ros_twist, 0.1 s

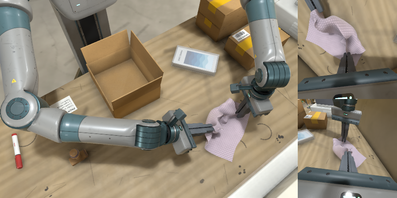R 760 70 76, 23 82 -53, 96 -28 0, 2. L 775 227 30, -1 1 -100, -92 40 1, 3. Camera 885 -258 809, -40 27 -88, 57 82 -1

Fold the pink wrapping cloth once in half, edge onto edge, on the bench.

right_twist: {linear: {x: -0.004, y: 0.002, z: 0.002}, angular: {x: 0.00, y: 0.00, z: 0.00}}
right_gripper: {position: 0.000}
left_twist: {linear: {x: -0.011, y: 0.011, z: 0.055}, angular: {x: 0.00, y: 0.01, z: 0.18}}
left_gripper: {position: 0.006}
